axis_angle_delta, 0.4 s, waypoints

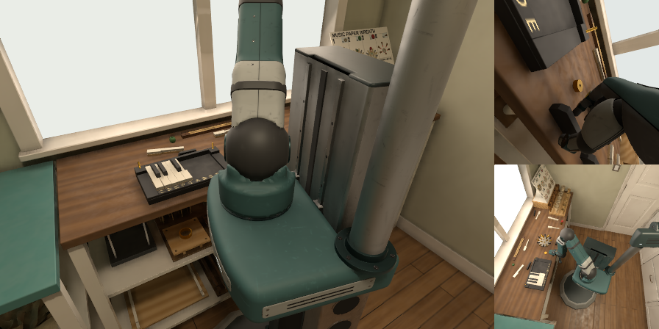R -88 -408 26, -47 -12 -88, 24 -97 0, 22, tips 15 21 125, 15 73 126, 7 44 74. Base. Camera 197 417 574, -23 -81 -54, -96 27 0

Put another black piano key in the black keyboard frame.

position: 0.0 0.0 0.0; gripper: 1.4; thumb: 0.0 0.4 0.0; index: 0.0 -0.8 0.0; middle: -0.1 0.0 0.0
base: 0.0 0.0 0.0
